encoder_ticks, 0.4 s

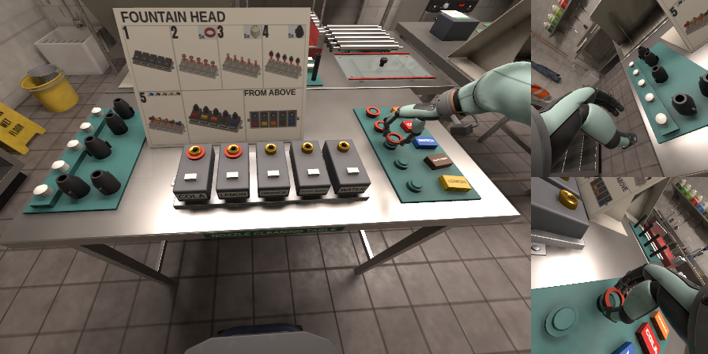R joints 77 88 -63 88 126 -57 -8, 607 -375 40, 0 0 -100, 81 59 0, 32, tips 13 17 104, 18 62 105, 3 62 105. L joints 104 125 -84 118 106 -68 56, 463 482 142, 0 0 -100, -96 -26 0, 42, tips 12 -12 104, 18 -67 105, 4 -67 105. Torso joints 129. Base. Head -3 37. Camera 226 -5 403, 59 -5 -81, -6 -100 2
2926,3053,1328,3048,3477,1404,1955,32,13,17,104,18,62,105,3,62,105,3230,3473,1094,3393,3251,1275,2684,42,12,-12,104,18,-67,105,4,-67,105,129,0,0,2048,2010,2471

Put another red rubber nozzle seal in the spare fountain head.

3019,3059,1338,3131,3439,1324,2129,18,13,24,103,18,56,104,3,61,104,3230,3472,1094,3393,3251,1275,2684,42,12,-12,104,18,-67,105,4,-67,105,129,0,0,2048,2010,2471
